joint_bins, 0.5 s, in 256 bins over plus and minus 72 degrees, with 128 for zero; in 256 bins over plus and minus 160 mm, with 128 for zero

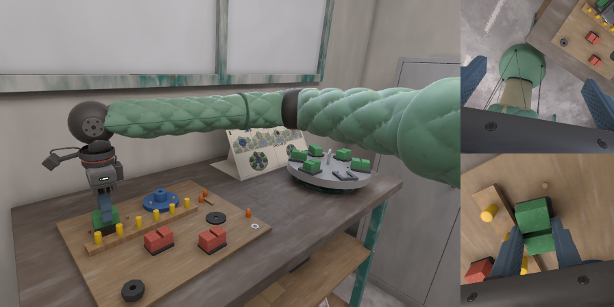R joints 81 53 -85 108 84 -89 -6, 753 -267 65, 0 0 -100, 87 -49 0, 32. L joints 118 25 -80 99 -61 107 -100, 638 -24 531, 0 0 -100, 0 -100 0, 110. Torso joints 641. Camera 272 71 401, 42 -84 -33, -89 -46 4

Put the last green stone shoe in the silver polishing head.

133 149 130 143 134 125 109 46 128 128 128 128 128 128 128 255 126
